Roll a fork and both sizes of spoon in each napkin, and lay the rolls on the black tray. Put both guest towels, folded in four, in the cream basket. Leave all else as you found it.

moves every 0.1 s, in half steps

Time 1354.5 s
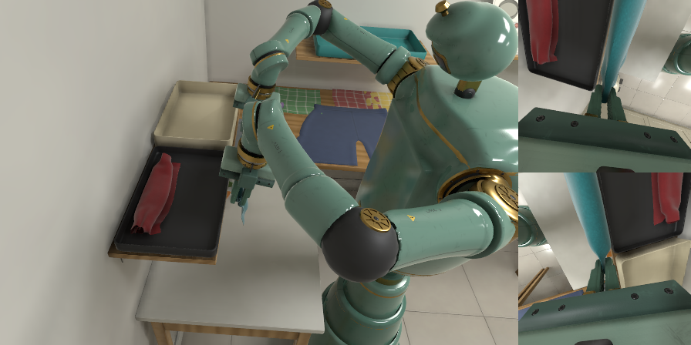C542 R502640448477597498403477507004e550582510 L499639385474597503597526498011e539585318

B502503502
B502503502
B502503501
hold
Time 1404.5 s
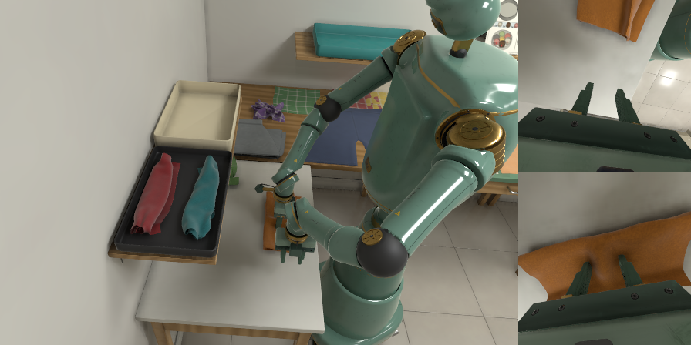C542 R534749463495600503510497599047e571659514 L540725404495600502600505498040e568634350

hold
hold
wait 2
R502508502500500500493
hold
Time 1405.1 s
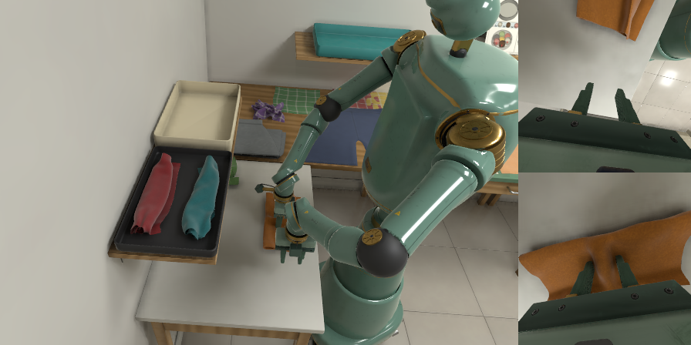C542 R534749463495600503510498599040e571659514 L540725404495600502600505498040e568634350

R502508504500500500493
hold
R502508504500500498496
hold
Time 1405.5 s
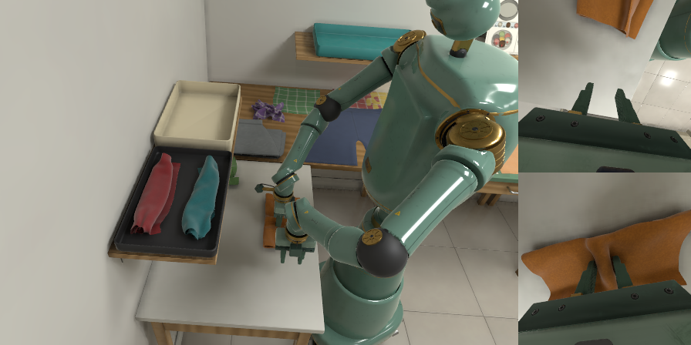C542 R534749463495600503510498599030e571659514 L540725404495600502600505498040e568634350

hold
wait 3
R502508502500500500493
hold
R502508502500500500493
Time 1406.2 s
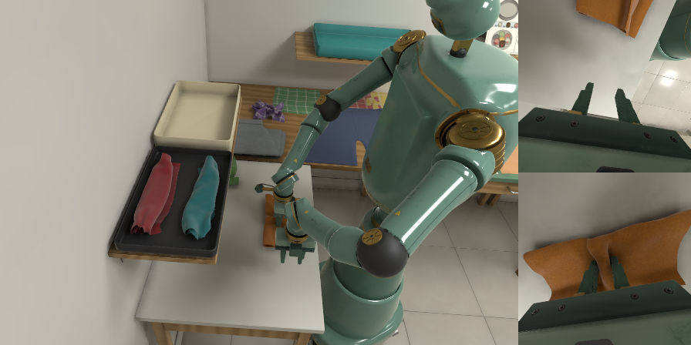C542 R533749463495600502510498599024e571659514 L540725404495600502600505498040e568634350

hold
R502508504502500500495
hold
hold
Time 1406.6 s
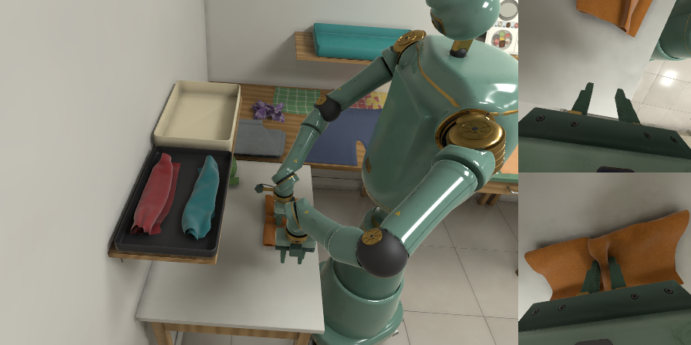C542 R533749463495600503510497599017e571659514 L540725404495600502600505498040e568634350

hold
R502508502500498500493
hold
R502508504500500500500
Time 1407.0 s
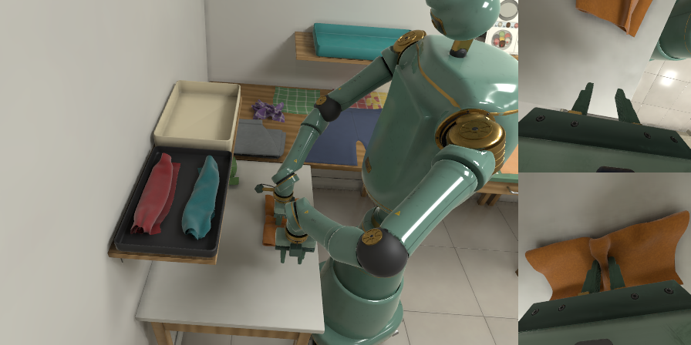C542 R533749463495600503509498600015e571659514 L540725404495600502600505498040e568634350

hold
R502508502500500500494
hold
hold
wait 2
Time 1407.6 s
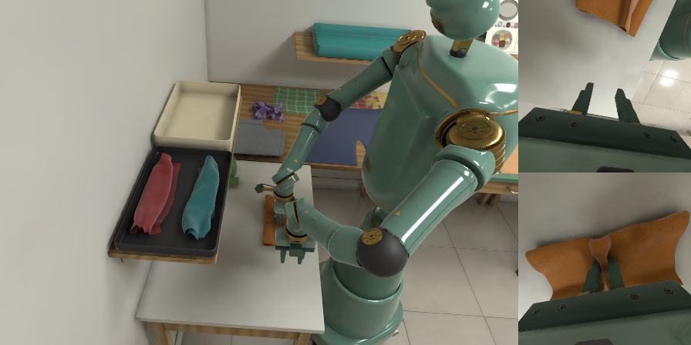C542 R533749463495600503510498600015e571659514 L540725404495600502600505498040e568634350

R504504504
R504498504
R504492504
R502484502
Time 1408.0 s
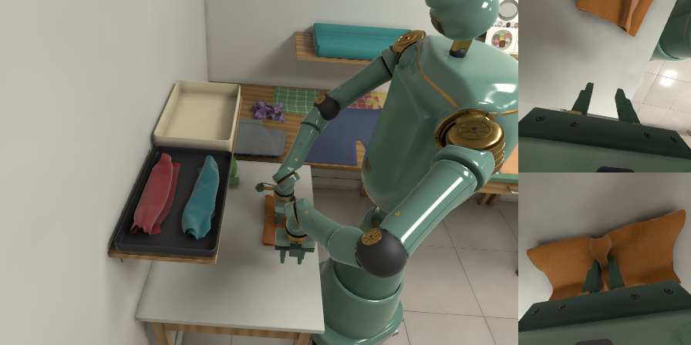C542 R534749463495600503510498600014e571658516 L539725404495600502600505498040e568634350

R502480502
R500478502
R500472502
R502464500
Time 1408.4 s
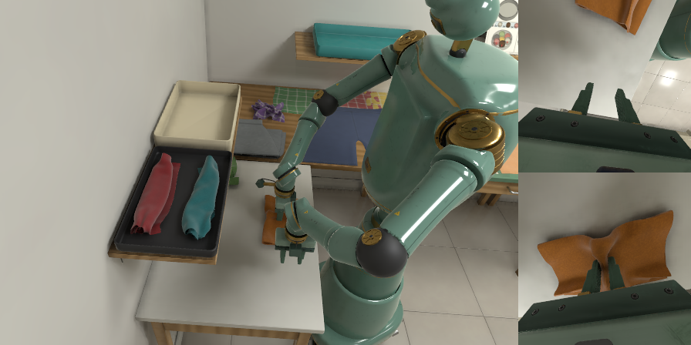C542 R534743463495600503510498600014e569656519 L539725404495600502600505498040e568634350

R502456500
R502452500
R500452500
R502454502
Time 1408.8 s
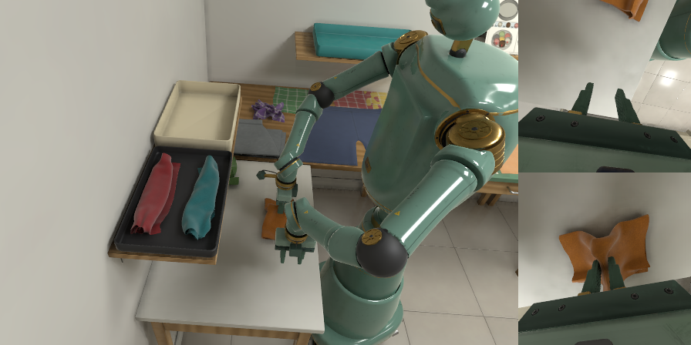C542 R534733463494600503510498600014e565652523 L540725404495600502600505498040e568634350

R502454502
R500452502
R500454500
R502454502
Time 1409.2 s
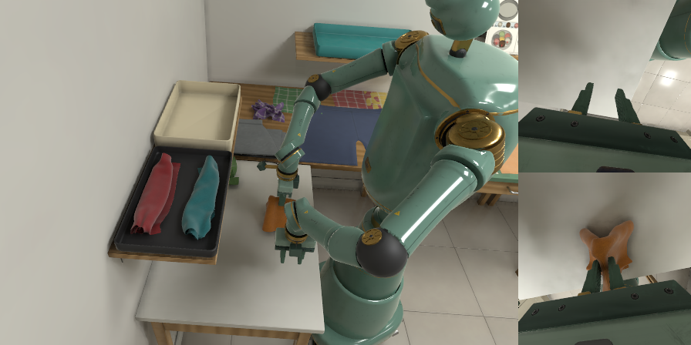C542 R534724463494600503510498600014e562647527 L540725404495600502600505498040e568634350

R502450504
R502444508
R503444510
R503448510
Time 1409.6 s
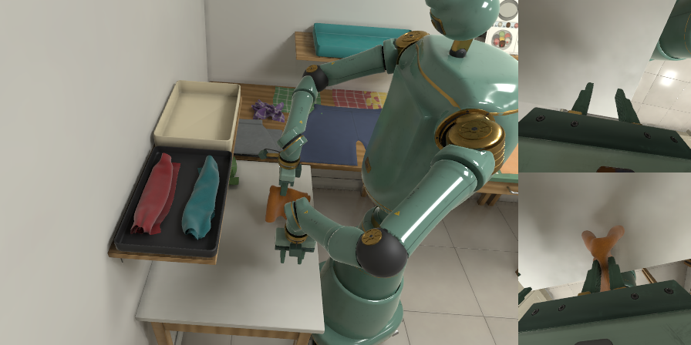C542 R535711465494600503510498600014e560640531 L540725404495600502600505498040e568634350

R500458508
R500470506
R502486502
hold
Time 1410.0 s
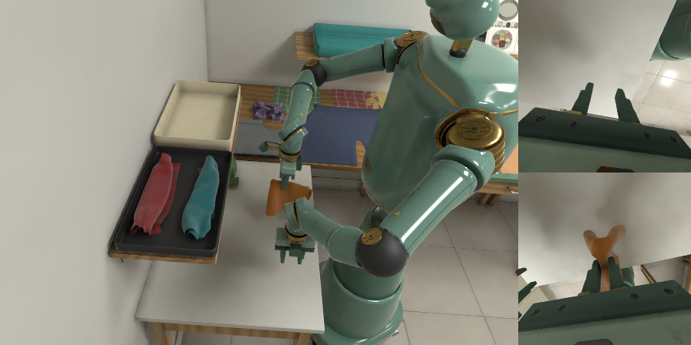C542 R535706466495600503510498600014e559637533 L540725404495600502600505498040e568634350

hold
hold
hold
hold
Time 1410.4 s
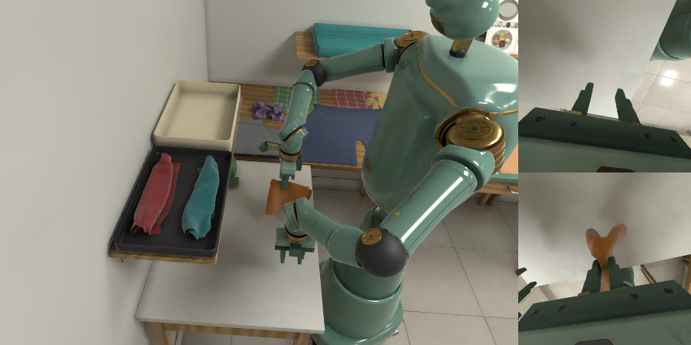C542 R535706466495600503510498600014e559637533 L540725404495600502600505498040e568634350

hold
hold
hold
hold
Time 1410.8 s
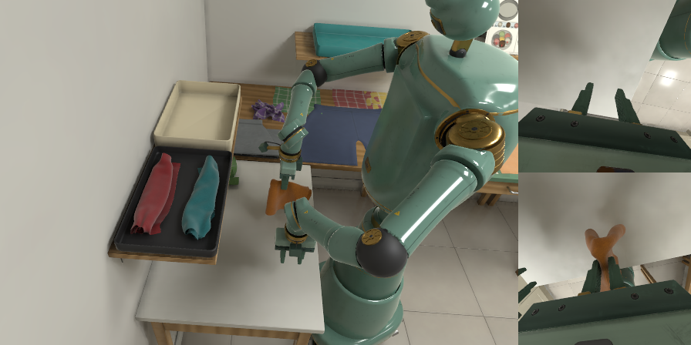C542 R535706466495600503510498600014e559637533 L540725404495600502600505498040e568634350

hold
hold
hold
hold
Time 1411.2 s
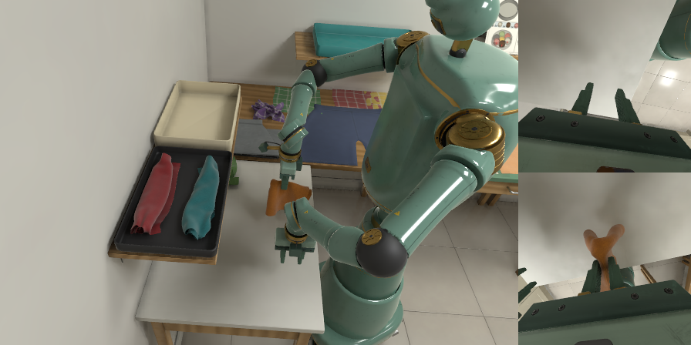C542 R535706466495600503510498600014e559637533 L540725404495600502600505498040e568634350

hold
hold
hold
hold
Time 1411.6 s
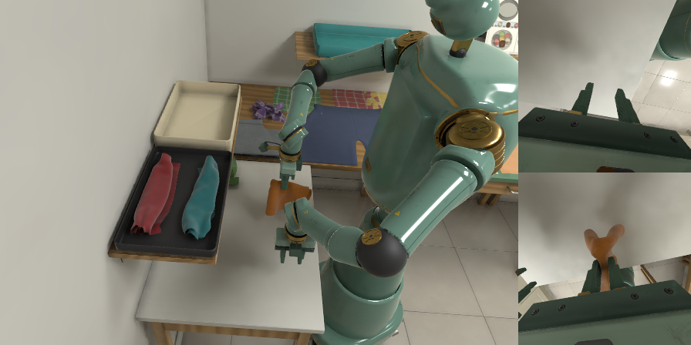C542 R535706466495600503510498600014e559637533 L540725404495600502600505498040e568634350

hold
hold
hold
hold
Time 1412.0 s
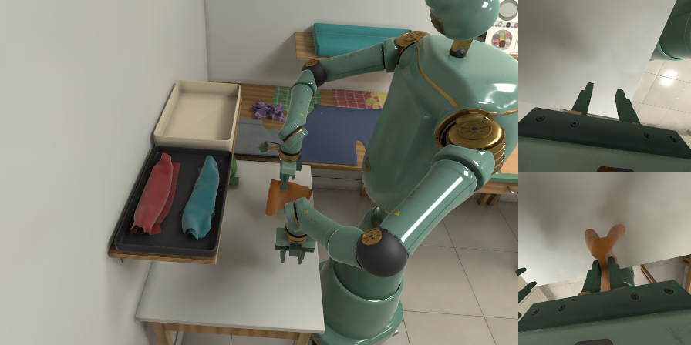C542 R535706466495600503510498600014e559637533 L540725404495600502600505498040e568634350

hold
hold
hold
hold
B503500500
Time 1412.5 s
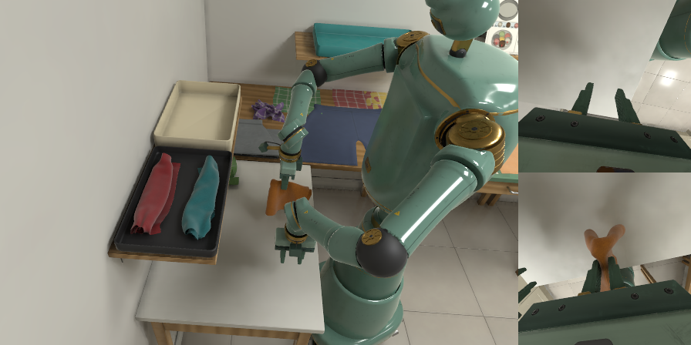C542 R535706466495600503510498600014e559637533 L540725404495600502600505498040e568634350

B509500501
B515500501
B520500501
B522500501
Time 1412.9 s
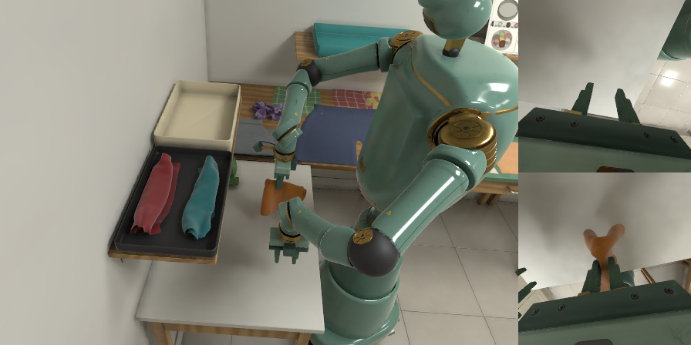C542 R529706466495600503509498600014e553637533 L534725404495600502600505499040e563634350

B523500501
B522500501
B519500501
B514500501
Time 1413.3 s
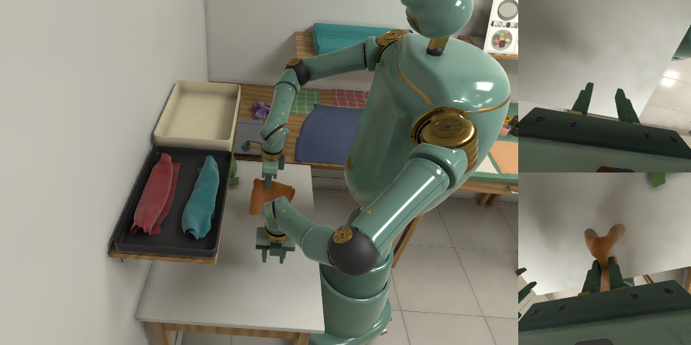C542 R521706466495600503509498600014e543637534 L526725404495600502600505499040e554634350

L502498500 B508500501
hold
hold
hold
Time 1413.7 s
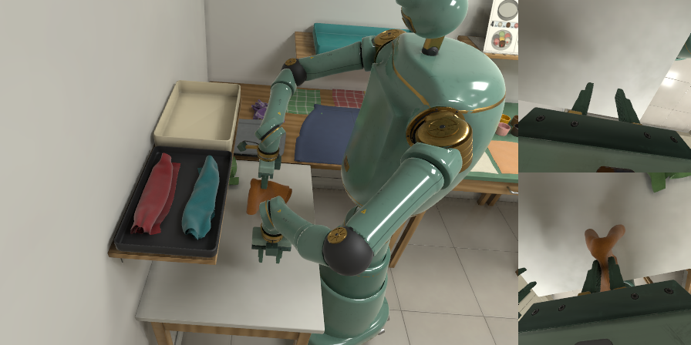C542 R518706466495600503509498600014e541637534 L523725404495600502600505499040e552634350

hold
hold
hold
hold
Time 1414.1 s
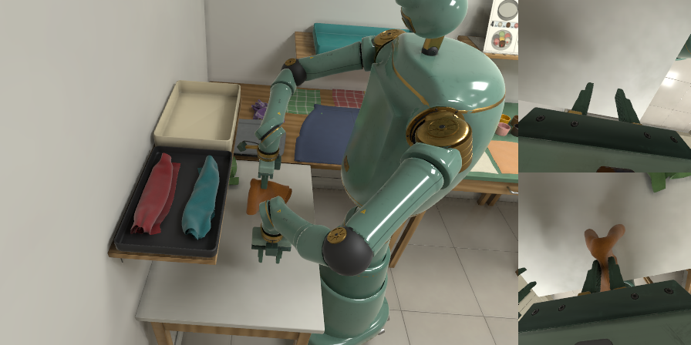C542 R518706466495600503509498600014e541637534 L523725404495600502600505499040e552634350

hold
hold
R506484504496500502500
R512464507492500504500
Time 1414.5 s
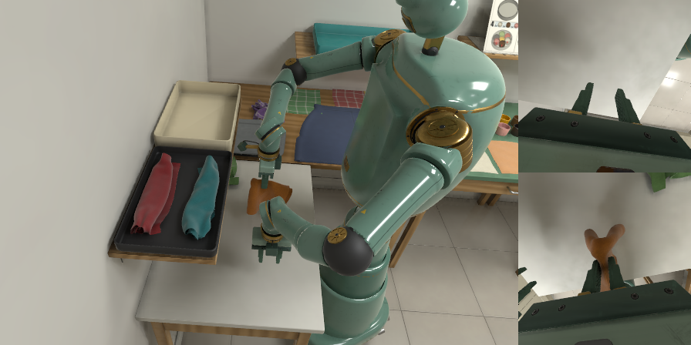C542 R518705466494600502509499600014e541636535 L523725404495600502600505499040e552634350

R521444513486498507500
R527430517482498507500
R523418523478500507500
R515412523474500507500
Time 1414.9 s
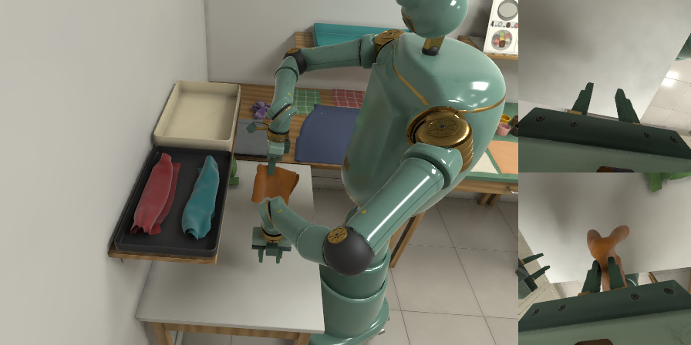C542 R523691470488599489508512599014e544632548 L523725404495600502600505499040e552634350

R511406523472500506500
R507402524472502506500
R505402524472502508500
R503402522472502508500
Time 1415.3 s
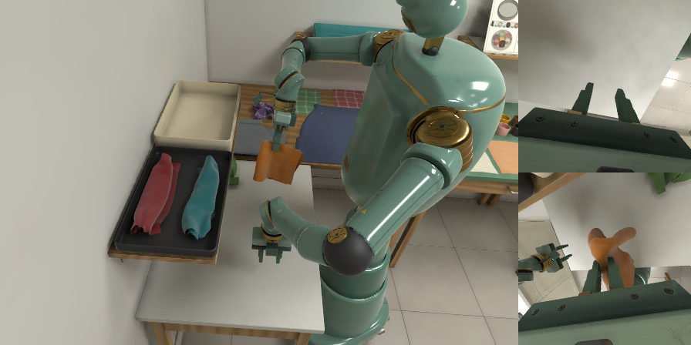C542 R525671475483594470508532594013e550627563 L523725404495600502600505499040e552634350

R501402522472500506495
R497402522470500504500
R493402522468502504500
R487398521468502504500
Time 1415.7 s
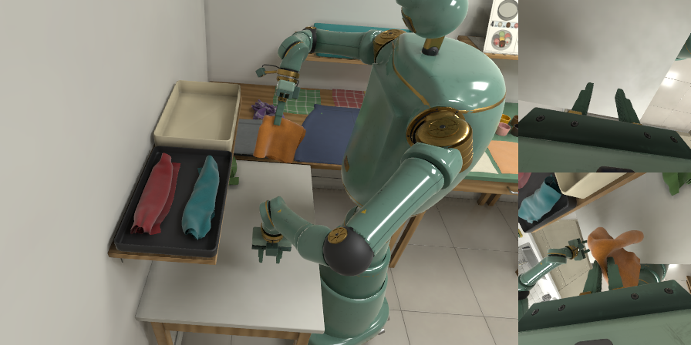C542 R524653480479586453507549587011e558624574 L523725404495600502600505499040e552634350

R485400519468500504504
R483402517468500504500
R477412517470502502500
R465426518472502502500
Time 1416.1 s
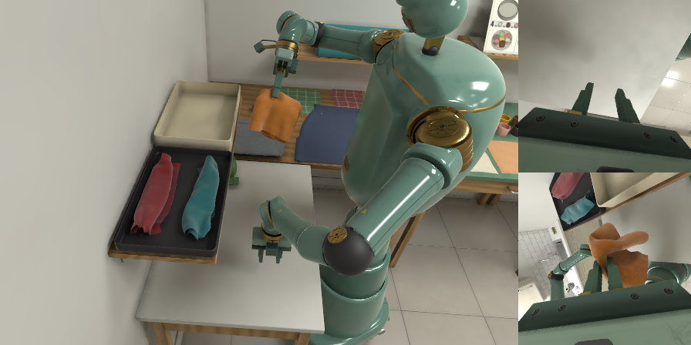C542 R520630484477572434507569572011e564621580 L523725404495600502600505499040e552634350

R443450513478500501500
R422472508482500503500
R410484505484500503500
R410488505486502501500
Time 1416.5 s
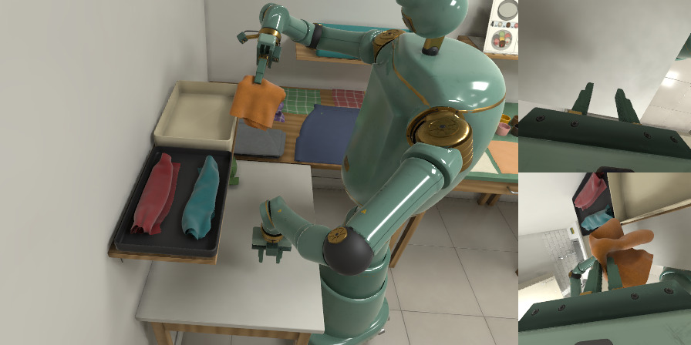C542 R505623487476561425506578562009e561623577 L523725404495600502600505499040e552634350

R416496507490502501504
R424506506
R428510504496500502500
R426510502
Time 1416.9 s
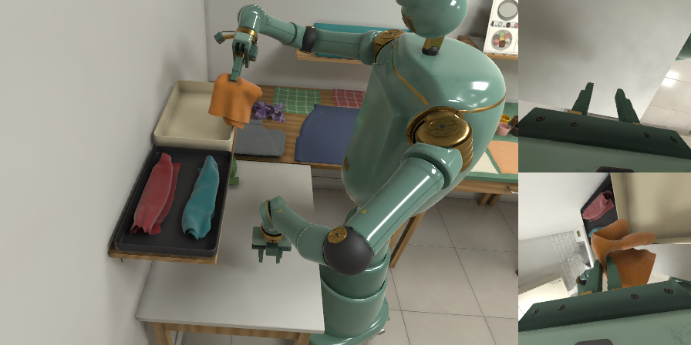C542 R489623488477557421506581558009e554623570 L523725404495600502600505499040e552634350

R422510502496502500500
R420508500
R424508500498502502500
R430506502498502502500
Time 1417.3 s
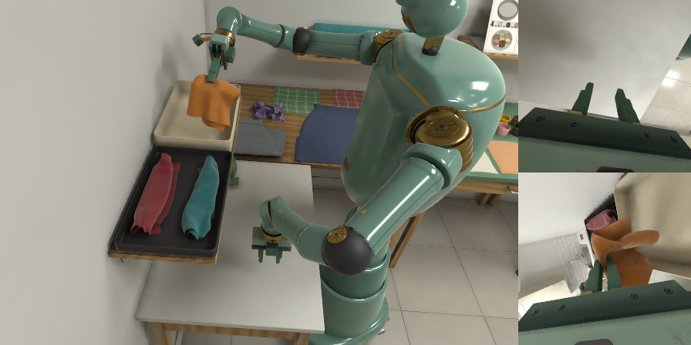C542 R472625488476555420506583556009e546620560 L523725404495600502600505499040e552634350

R444506501
R462504498
R482502499
hold
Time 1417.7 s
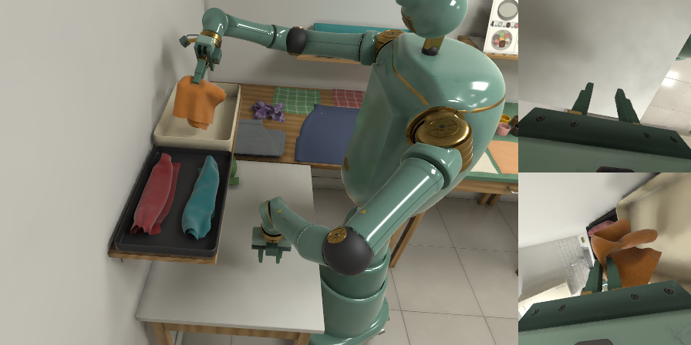C542 R463626488476555420506583555009e542617553 L523725404495600502600505499040e552634350

R500498500498500500500
R502498500498500500500
hold
hold
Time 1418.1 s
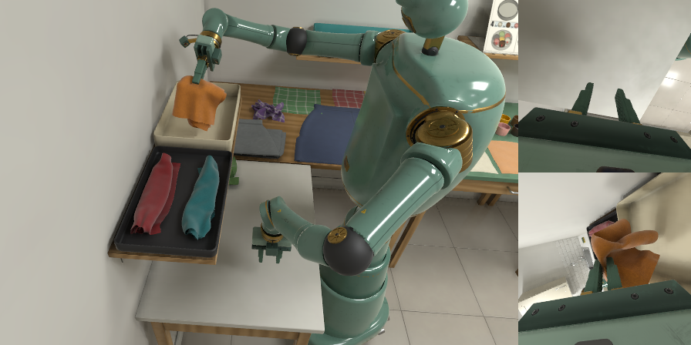C542 R463626488476554420506583555009e542618553 L523725404495600502600505499040e552634350

hold
hold
hold
hold
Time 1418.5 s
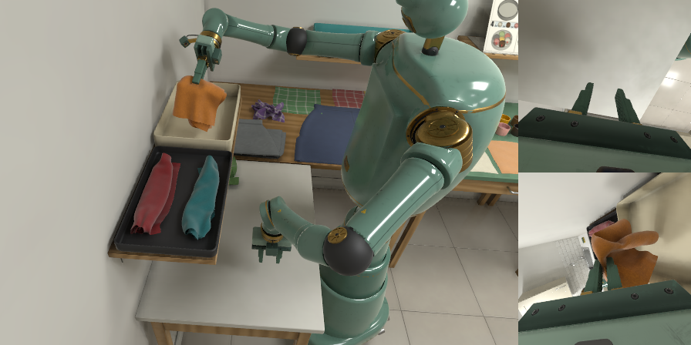C542 R463626488476554420506583555009e542618553 L523725404495600502600505499040e552634350

hold
hold
hold
hold
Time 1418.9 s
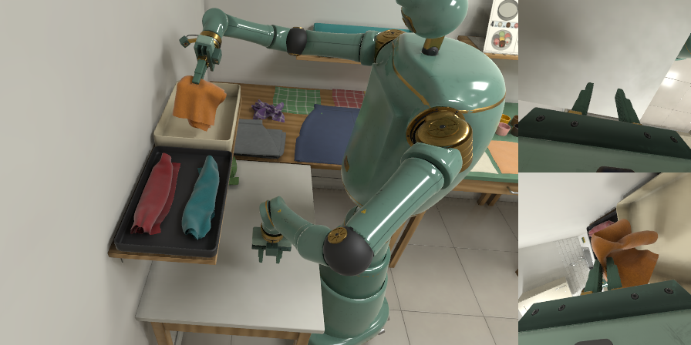C542 R463626488476554420506583555009e542618553 L523725404495600502600505499040e552634350

hold
hold
hold
hold
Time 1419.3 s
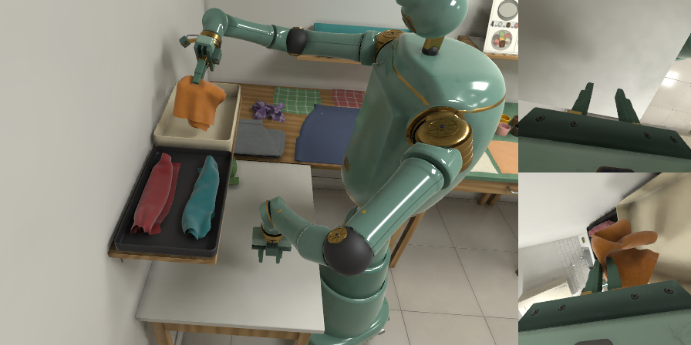C542 R463626488476554420506583555009e542618553 L523725404495600502600505499040e552634350

hold
hold
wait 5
R502500496506500500500
R501502490512500499500
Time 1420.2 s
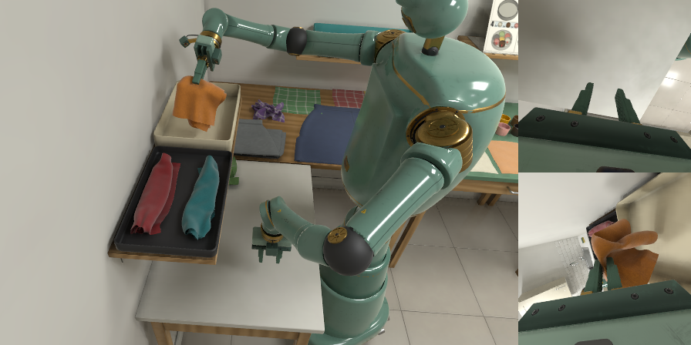C542 R463626488476556421506583556009e542617553 L523725404495600502600505499040e552634350

R501504484522498497500
R501506480532498496500
R503506474538498496500
R503508474538498496500
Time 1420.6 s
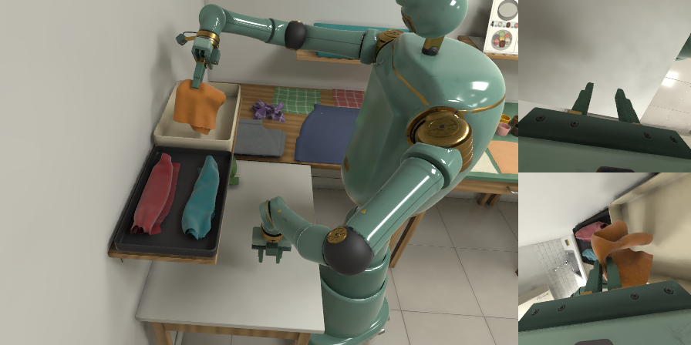C542 R463628483478571433507569572009e539609547 L523725404495600502600505499040e552634350

R503506474538496496500
R501504476536498496500
R501508478536498496500
R501516480536498496500
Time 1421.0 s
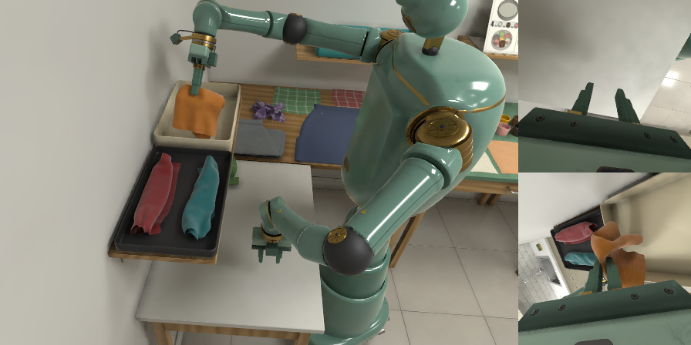C542 R463630478482587454507548587009e536600535 L523725404495600502600505499040e552634350

R501520486536498496500
R499520490534500496500
R500516492528500496500
R502510494518500499500
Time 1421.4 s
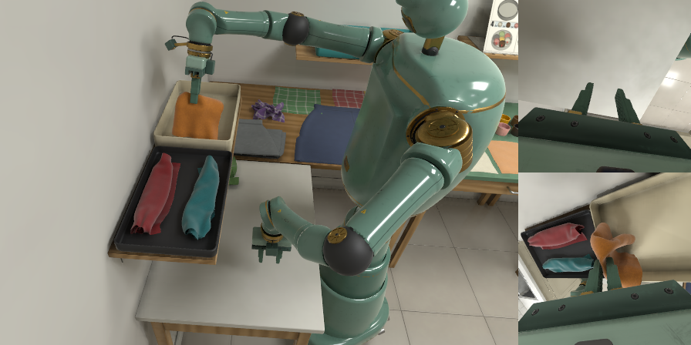C542 R463634475485596475507526596009e535595520 L523725404495600502600505499040e552634350

R502504498510500499500
hold
hold
hold
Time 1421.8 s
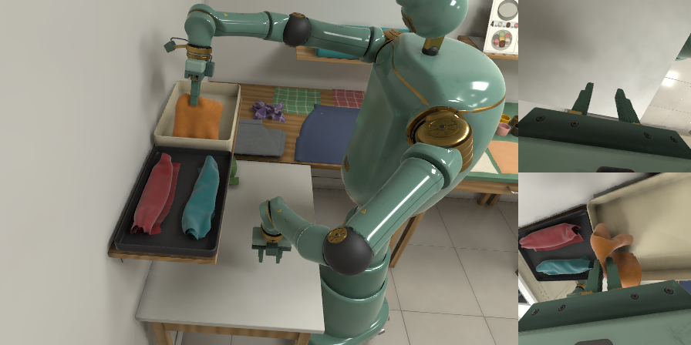C542 R463634475485597479507522597009e535594517 L523725404495600502600505499040e552634350

hold
hold
hold
hold
hold
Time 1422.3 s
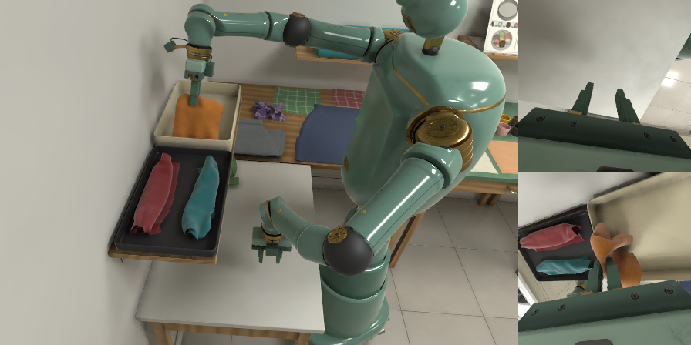C542 R463634475485597479507522597009e535594517 L523725404495600502600505499040e552634350

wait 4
R502502504
R503506510498500500500
R503510518496500500500
R501512526494500500500
